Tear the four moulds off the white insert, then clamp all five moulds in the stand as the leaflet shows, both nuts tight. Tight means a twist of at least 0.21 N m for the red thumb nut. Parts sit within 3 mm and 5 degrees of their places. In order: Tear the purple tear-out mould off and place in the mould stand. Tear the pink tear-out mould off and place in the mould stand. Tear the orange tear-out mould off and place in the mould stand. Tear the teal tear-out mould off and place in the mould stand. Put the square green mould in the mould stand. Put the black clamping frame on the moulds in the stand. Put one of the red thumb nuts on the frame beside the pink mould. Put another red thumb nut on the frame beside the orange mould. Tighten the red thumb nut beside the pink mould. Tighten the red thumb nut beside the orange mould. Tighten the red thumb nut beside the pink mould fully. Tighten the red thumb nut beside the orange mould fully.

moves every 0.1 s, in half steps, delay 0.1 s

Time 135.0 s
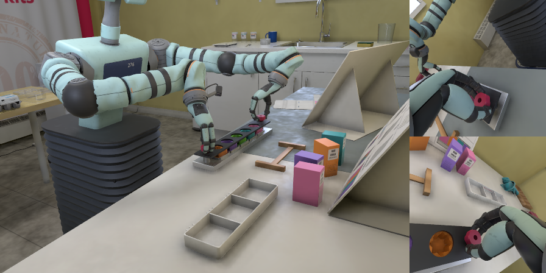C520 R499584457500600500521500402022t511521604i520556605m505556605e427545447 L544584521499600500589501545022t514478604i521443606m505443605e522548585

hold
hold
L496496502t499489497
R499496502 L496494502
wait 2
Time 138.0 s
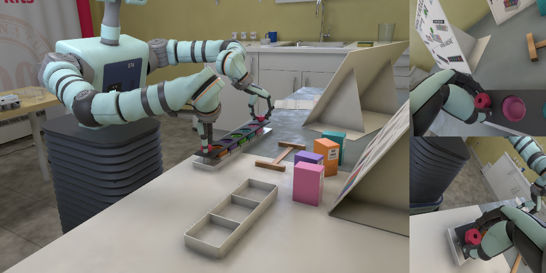C520 R499584456499600500515500599025t513521605i520559605m506559605e428553449 L545584520500600500401500490025t513479604i520442605m505441605e526538594

R496498502500574500500t501504499i500498499m500498499e445534478 L496498502499574502500t500499500i500501500m500501500
R497498500500600500500t502509497i499497499m499496498 L496498502499600502500t500495499i499503499m500503499
R497496500498612499500t502512497i499495499m499494498 L498498503500612500500t500491497i499507498m500507497
R496498502500614497500 L499498504500614500500t500490497
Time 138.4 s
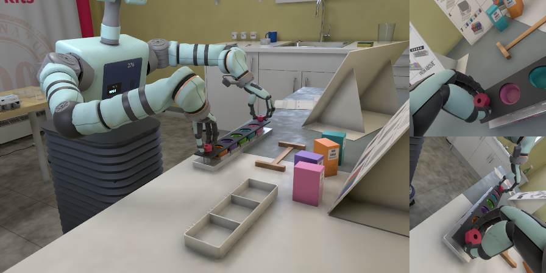C520 R499584457498600499570502571023t513522604i520558605m505558605e413559443 L544584520499600501413499550024t513477604i520442605m505440605e527545609

R498498503500614497500i499494499 L499496504497614500500t500490497i500506499m500508498
R498496503501614498500m500494498e480490490 L499496504497614500500
R498496503501614498500 L500496503499612502500
R499498502500614497500 L502496501499612502500
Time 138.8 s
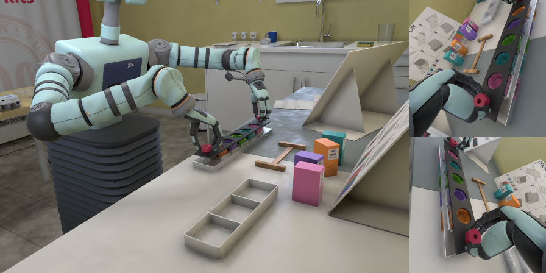C520 R499584457498600500600502492023t513523604i520558605m505558605e407556440 L544584520500600501483499598022t514477604i520443605m505441605e526550614

R500498503500614497500 L502498501499614502500
R500496503498614499500 L500498500499614502500t497489497
R502496501499614502500 L500496500500614503500
R502496501497606500500 L500496500500606503500
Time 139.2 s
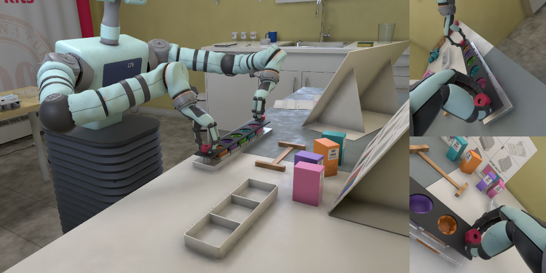C520 R499584457500600501558501418023t512523604i520558605m505558605e421549444 L544584521500600501564499577022t515477604i520444605m505442605e525550596

R500496500496564499500 L498496499500566500500
R500494500497522500500 L496496499501524498500
hold
hold
